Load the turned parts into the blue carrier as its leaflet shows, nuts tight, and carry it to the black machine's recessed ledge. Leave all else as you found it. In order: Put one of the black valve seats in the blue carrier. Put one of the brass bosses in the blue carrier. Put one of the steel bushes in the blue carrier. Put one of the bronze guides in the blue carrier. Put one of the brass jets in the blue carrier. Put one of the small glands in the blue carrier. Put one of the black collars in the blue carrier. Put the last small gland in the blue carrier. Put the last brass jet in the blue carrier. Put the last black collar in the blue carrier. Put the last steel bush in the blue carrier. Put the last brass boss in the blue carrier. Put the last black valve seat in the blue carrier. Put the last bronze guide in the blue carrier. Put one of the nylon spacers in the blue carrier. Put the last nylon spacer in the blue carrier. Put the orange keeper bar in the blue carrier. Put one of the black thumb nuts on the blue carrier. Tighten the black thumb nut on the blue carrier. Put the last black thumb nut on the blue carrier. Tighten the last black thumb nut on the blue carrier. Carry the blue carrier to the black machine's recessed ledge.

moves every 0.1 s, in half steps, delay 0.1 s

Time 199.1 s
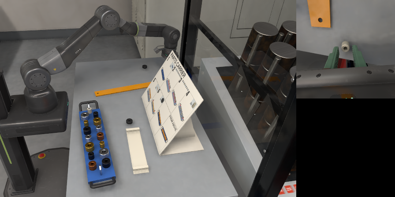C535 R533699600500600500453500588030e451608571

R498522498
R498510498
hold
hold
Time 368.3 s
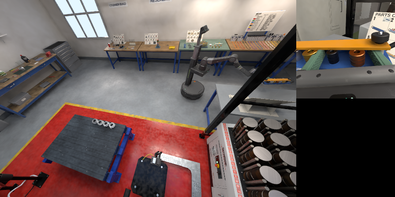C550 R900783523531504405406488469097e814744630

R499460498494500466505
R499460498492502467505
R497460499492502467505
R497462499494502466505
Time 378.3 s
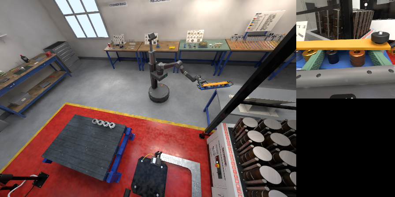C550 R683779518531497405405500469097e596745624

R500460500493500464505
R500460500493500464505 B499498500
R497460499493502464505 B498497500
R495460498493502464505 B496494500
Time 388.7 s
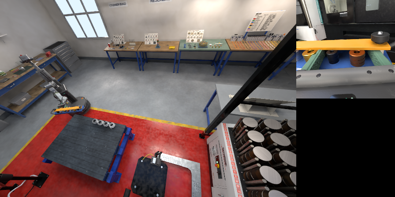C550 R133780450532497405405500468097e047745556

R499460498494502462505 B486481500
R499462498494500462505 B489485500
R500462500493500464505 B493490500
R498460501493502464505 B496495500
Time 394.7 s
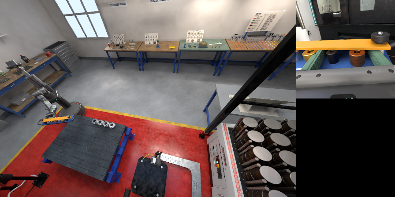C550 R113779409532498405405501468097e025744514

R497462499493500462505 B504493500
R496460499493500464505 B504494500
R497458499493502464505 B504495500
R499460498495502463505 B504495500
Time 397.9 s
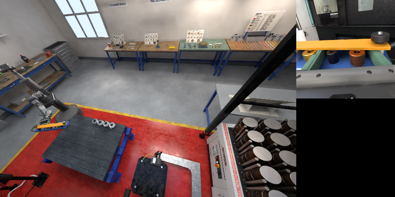C550 R108780385532497405405501468097e020745491

R498460501493502464505 B504494500
R497460499494500462505 B504494500
R497460499494500462505 B504495500
R497458499493502464505 B503496500
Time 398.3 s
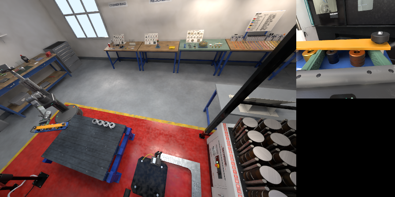C550 R107780383532497405405501468097e019744488

R499460496493502464505 B502497500
R497462499493502464505 B502497500
R498460501493502464505
R497460499495502463505
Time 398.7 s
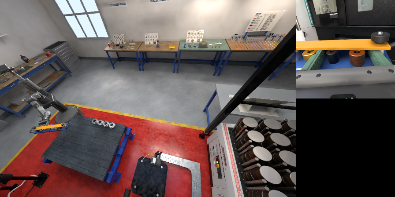C550 R107779381532497405405500468097e019745486

R497460499495502463505
R497460499493500464505 B501499500
R499460498493500462505 B502498500
R499462496493502462505 B502497500
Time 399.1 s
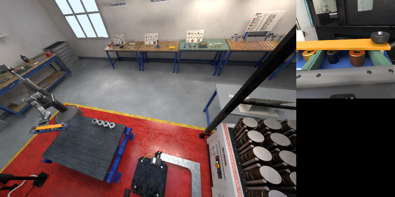C550 R107779381532497405405500468097e019744485

R497460497495502463505 B502497500
R496460499495502463505 B503496500
R497458499493502464505 B504495500
R499460496493502464505 B504494501
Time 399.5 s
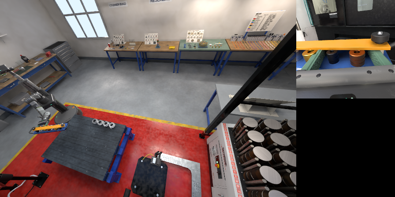C550 R107779379532497405405501468097e018744484

R497462497495502463505 B504493500
R498462501495500463505 B505493500
R496460499493500462505 B506493500
R497460499493502462505 B506492500
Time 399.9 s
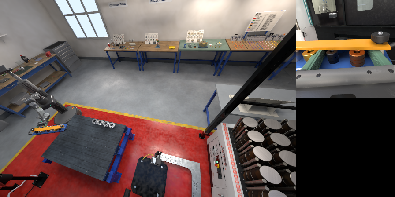C550 R106779375532497405405501468097e018744480

R497462497495502463505 B506492500
R497460497495502463505 B506492500
R497460499493502464505 B506491500
R499460498493502464505 B506491500
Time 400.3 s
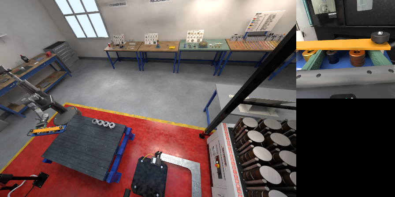C550 R105780371532497405405501468097e017744476

R497460497493502464505 B506491500
R497460499493502464505 B506491500
R495496504500500500505 B499501500
R494496502500500500505
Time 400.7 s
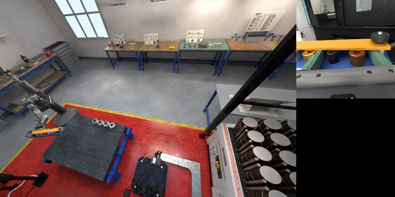C550 R104780366531498405405499469097e016745472

R502488512496498482505
R507448506489496470505
R488498496500502500505 B500500499
R485514495503504501505
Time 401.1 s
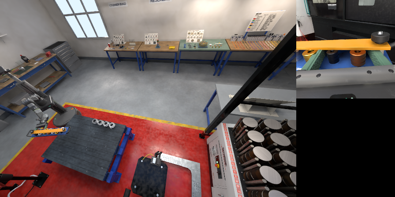C550 R104783370532505405406487468097e016744474

R498510494499500485505
R509448495488498473505
R501436502488498473505
R499456498492500471505
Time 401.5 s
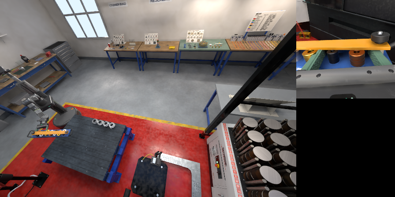C550 R102790369530513406408478467097e017744474

R497468499492504471505
R500466500493506469505
R503460497494504466505
R503458497494504466505
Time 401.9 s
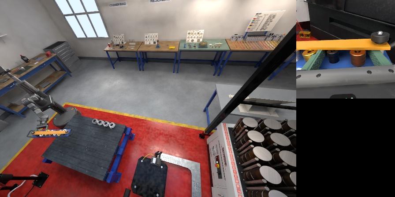C550 R102791369531513406408477467097e016744474

R499460498493502470505
R499462498493502470505
R501460497492502471505
R503460497490500472505
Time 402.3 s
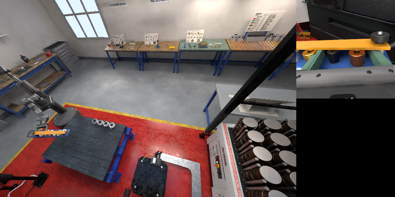C550 R102791369529513405408478468097e016744474

R501460497492500471505
R499462498493502470505
R500460500492500473505
R502460499492500473505
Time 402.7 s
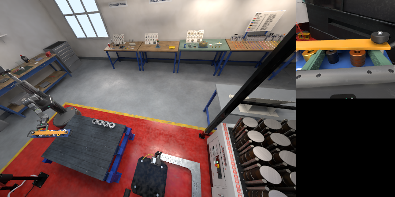C550 R102791369529513405408478469097e017745474

R501460497493500470505
R501460497492500471505
R499460498491502469505
R499462498493504469505
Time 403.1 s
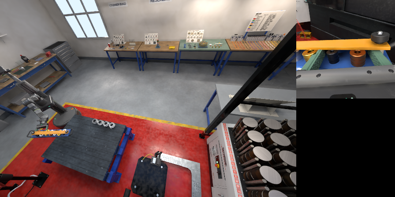C550 R102791369531513406409477467097e016744474

R501462497493504470505
R502460499493502470505
R500462500492500471505
R502460499492500471505
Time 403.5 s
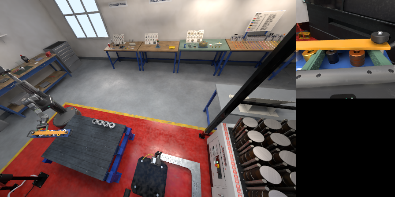C550 R102791369530513405408478468097e017745474

R501462496493502470505
R501462497493502470505
R501462497493504469505
R502460499493502469505
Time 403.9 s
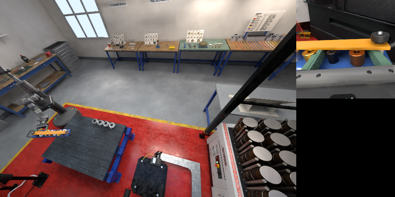C550 R102791369530513406408477467097e016744474

R502460499492502471505
R500460500492500473505
R499462496493502470505
R501462496493502469505
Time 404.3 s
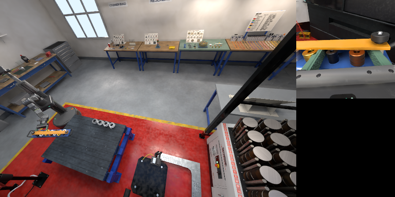C550 R102791369530513406408477468097e016744474

R499462498493502469505
R500462500493502470505
R502460499493502470505
R503460497493502469505
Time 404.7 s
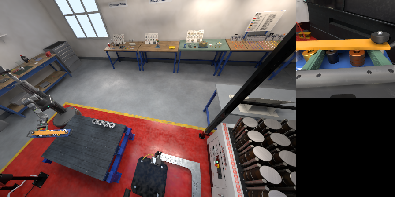C550 R102791369530513406408478468097e016744474

R501460497492502471505
R499462498492500473505
R502462499492500471505
R502460499492500471505
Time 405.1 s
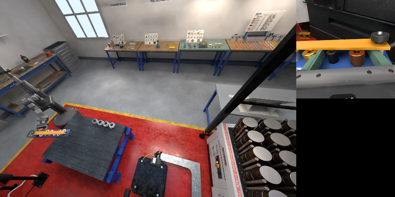C550 R102791369530513406408478468097e016744474

R501460497492502471505
R501462497493502470505
R501464497493502470505
R502462499492500471505
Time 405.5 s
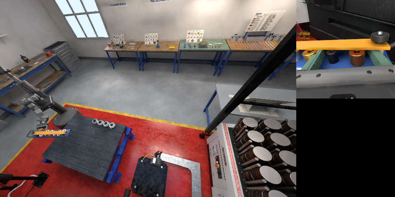C550 R102791369530513405408479468097e016744474

R502462499492500473505
R501460497492502471505
R499460498493502470505
R502460499493500470505
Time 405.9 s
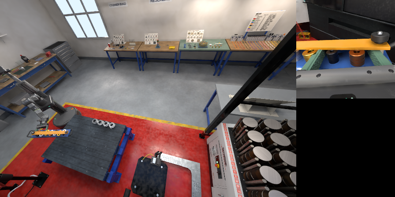C550 R102791369530512405408478468097e017745474

R502462499492500471505
R502462499492502471505
R499462498493502470505
R501462497493500470505
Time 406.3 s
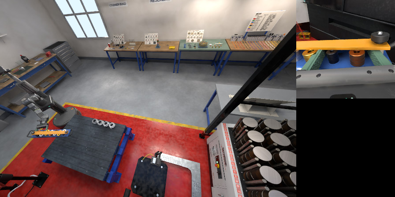C550 R102791369530513405408478468097e017745474

R501460497492500471505
R501462497492502473505
R502462499492502471505
R502462499493500470505
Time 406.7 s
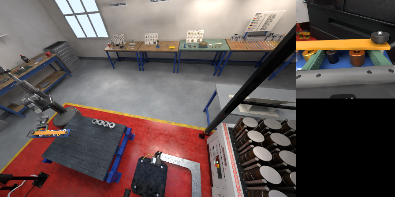C550 R102791369530513405408478468097e016745474

R502460499492500471505
R499460498492502471505
R499462498493502470505
R502462499493500470505
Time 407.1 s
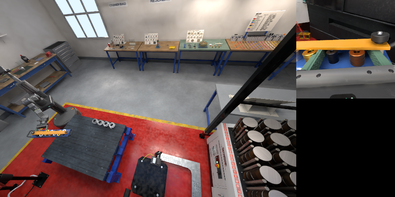C550 R102791369530512405408478468097e016744474

R502462499492500471505
R501462497492502471505
R501462497493502470505
R502462499493502470505
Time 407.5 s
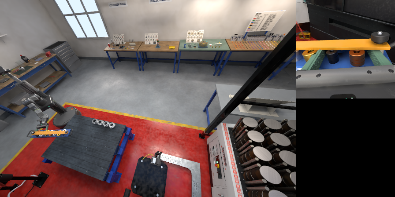C550 R102791369530512405408478468097e016745474

R502460499492500473505
R501460497492500473505
R499462498492500471505
R499460498493502470505
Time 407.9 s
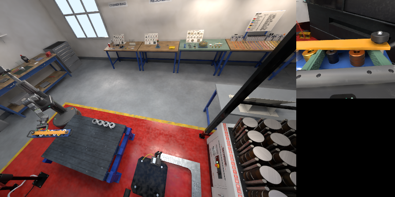C550 R102791369530513406408478468097e016744474

R502462499493502470505
R502460499492502471505
R502462499492500471505
R501462497493500470505
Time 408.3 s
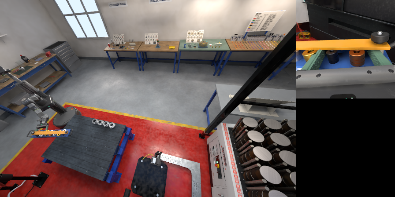C550 R102791369530513405408478468097e017744474

R501460497493500470505
R501460497492502471505
R502462499492502471505
R502464499492502471505
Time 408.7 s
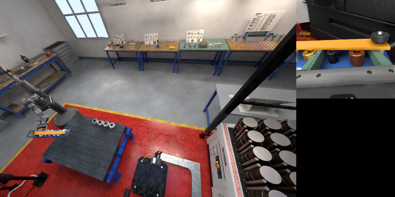C550 R102790369530512405408478468097e016744474

R502462499492500471505
R499460498493500470505
R499460498493502470505
R501460497492502471505
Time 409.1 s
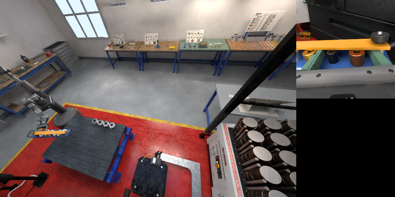C550 R102791369530513406408478468097e016744474

R502462499492500471505
R502462499494500472505
R499460498494502472505
R501462497492502471505
